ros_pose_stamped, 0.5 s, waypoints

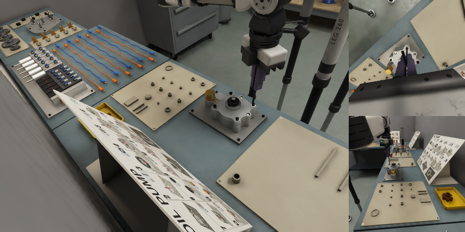R 527 193 131, 0 0 -100, 21 98 0, 4. Base. Camera 923 521 527, -28 -65 -71, -85 51 -13
pose: {position: {x: 0.5269, y: 0.1926, z: 0.1314}, orientation: {x: 0.105, y: 0.994, z: -0.002, w: 0.002}}
gripper: {position: 0.0044}
base: {forward: 0.0000, left: 0.0000, turn_left: 0.000}

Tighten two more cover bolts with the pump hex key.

pose: {position: {x: 0.5256, y: 0.1923, z: 0.1295}, orientation: {x: 0.094, y: 0.996, z: -0.002, w: 0.002}}
gripper: {position: 0.0000}
